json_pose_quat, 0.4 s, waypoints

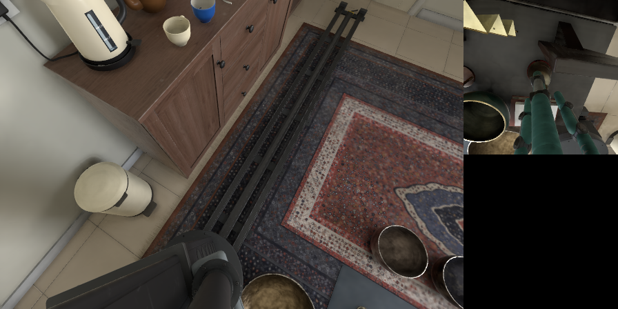R 567 -260 407, -1 1 -100, -2 -100 -1, 50. Base. Camera -139 228 1297, -34 14 -93, 37 93 0
{"arm": {"position": [0.567, -0.260, 0.407], "rotation": [0.004, -1.000, 0.008, 0.007], "gripper": 0.050}, "base": [0.000, 0.000, 0.000]}

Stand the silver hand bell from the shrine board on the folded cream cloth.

{"arm": {"position": [0.567, -0.260, 0.399], "rotation": [0.003, -1.000, 0.008, 0.004]}}
